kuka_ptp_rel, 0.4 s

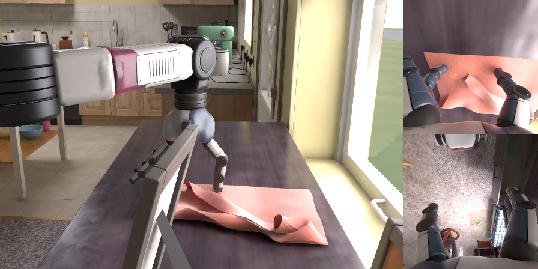R joints 143 -6 53 80 -27 -73 -33, 455 72 1229, 0 0 -100, 0 100 0, 126, tips 0 -75 145, 23 74 147, 0 74 147, -23 74 147. L joints 107 76 -105 71 86 -91 119, -148 773 1067, 0 -1 -100, 5 100 -1, 90, tips 0 55 145, 23 -102 129, 0 -52 146, -23 -101 131. Torso joints 288. Camera 606 828 1382, -96 -4 -28, -4 100 1

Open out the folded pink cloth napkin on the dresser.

R: PTP_REL {A1 0.04, A2 0.01, A3 0.02, A4 0.05, A5 0.00, A6 0.02, A7 0.02}
L: PTP_REL {A1 -0.14, A2 1.80, A3 -0.95, A4 2.81, A5 0.54, A6 -0.50, A7 -3.96}
L: GRIP(89.9)
